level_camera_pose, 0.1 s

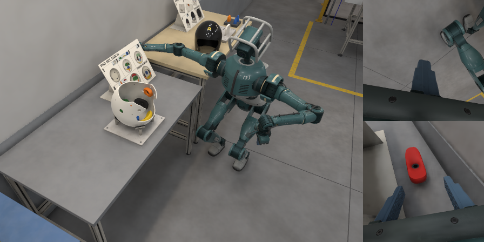R -401 1099 1763, -61 53 -59, -75 -15 64, 70. L 487 1105 1042, 11 97 23, -13 -22 97, 0. Base. Camera 1151, 3 68 74, 100 -4 0
R400775691439553441425485564070 L622776510511597523487478597000 B500500500

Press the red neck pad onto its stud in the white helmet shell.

R398776688441554439422480559070
